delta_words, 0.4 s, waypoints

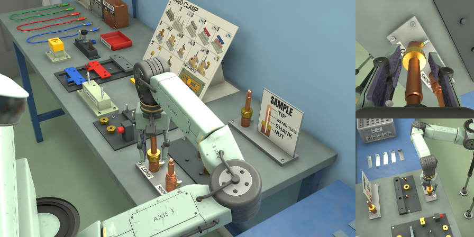R -56 698 841, 0 100 0, 100 0 -4, 45. Base. Camera 1633, 1 57 82, 100 -1 0

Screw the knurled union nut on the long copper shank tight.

R right 0 cw 2 close 40 B500500500
